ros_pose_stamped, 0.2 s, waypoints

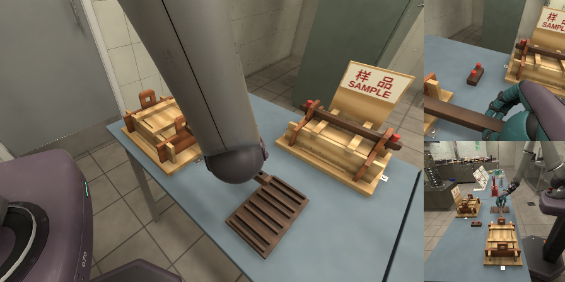R 459 114 127, -9 46 -88, 95 30 6, 15, tips 15 31 124, 24 61 126, 6 61 125, -10 43 56, -22 42 50. Base. Camera 269 -184 487, 31 67 -67, 91 -41 0
pose: {position: {x: 0.4590, y: 0.1145, z: 0.1275}, orientation: {x: -0.568, y: -0.787, z: -0.167, w: 0.177}}
gripper: {position: 0.0151}
thumb: {thumb_x: 0.0150, thumb_y: 0.0311, thumb_z: 0.1243}
index: {index_x: 0.0237, index_y: 0.0610, index_z: 0.1258}
middle: {middle_x: 0.0059, middle_y: 0.0614, middle_z: 0.1250}
ring: {ring_x: -0.0100, ring_y: 0.0430, ring_z: 0.0556}
little: {little_x: -0.0219, little_y: 0.0417, little_z: 0.0505}
base: {forward: 0.0000, left: 0.0000, turn_left: 0.000}

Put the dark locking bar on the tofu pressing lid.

pose: {position: {x: 0.4557, y: 0.1215, z: 0.1267}, orientation: {x: -0.568, y: -0.786, z: -0.166, w: 0.177}}
gripper: {position: 0.0004}
thumb: {thumb_x: 0.0171, thumb_y: 0.0472, thumb_z: 0.1193}
index: {index_x: 0.0222, index_y: 0.0515, index_z: 0.1227}
middle: {middle_x: 0.0054, middle_y: 0.0545, middle_z: 0.1220}
ring: {ring_x: -0.0101, ring_y: 0.0433, ring_z: 0.0554}
little: {little_x: -0.0212, little_y: 0.0408, little_z: 0.0510}
base: {forward: 0.0000, left: 0.0002, turn_left: 0.000}
